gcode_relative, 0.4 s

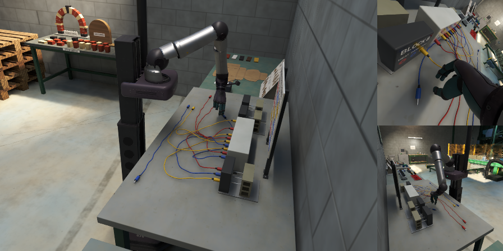R 425 186 59, 0 0 -100, 4 -100 0, 24, tips 15 27 125, 24 66 126, 6 66 125, -10 40 66, -22 39 60. Base. Camera 379 -1368 855, -9 86 -51, 99 13 5

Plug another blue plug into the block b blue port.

G91 G1 X4.9 Y4.0 Z-2.7 A0.0 B0.1 C31.1 S23.4
